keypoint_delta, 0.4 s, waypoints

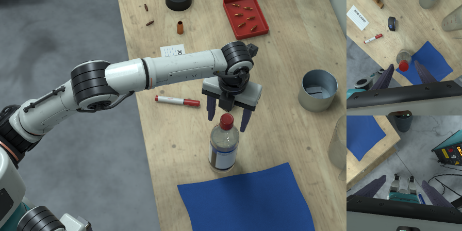R -229 1163 310, 0 100 0, -56 0 -83, 128. L 116 1255 711, 0 100 0, 92 0 -39, 74. Camera 2396, -1 87 50, 100 2 0

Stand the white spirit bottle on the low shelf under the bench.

R500501500 L501495503519502539478499451
